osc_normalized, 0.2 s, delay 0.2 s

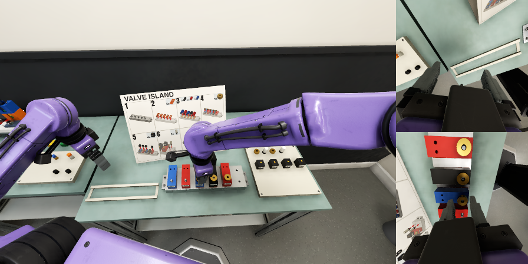R 362 71 104, 0 0 -100, -88 -48 0, 34. L 311 437 148, 0 0 -100, -32 -95 0, 92. Base. Head 14 49. Camera 126 20 610, 64 16 -75, 25 -97 0

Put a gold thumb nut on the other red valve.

[0.111, -0.166, 0.007, 0.001, 0.000, 0.461, 0.27, 0.000, 0.000, 0.000, 0.000, 0.000, 0.000, -0.95, 0.000, 0.000, 0.000, 0.000, 0.000]
